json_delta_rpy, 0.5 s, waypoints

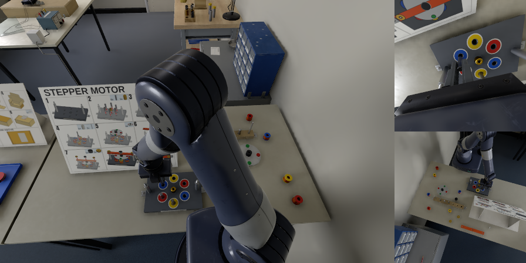R 298 279 76, 0 -1 -100, 0 -100 1, 11. Base. Head -3 53. Camera 15 150 758, 60 -4 -80, -6 -100 0

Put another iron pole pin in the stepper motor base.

{"arm": {"position": {"x": 0.4, "y": -1.8, "z": -18.3}, "grip": 0.01}, "base": {"forward": 0.1, "left": 0.0, "turn_left": 0.0}, "head": {"pan": 0.1, "tilt": 0.0}}
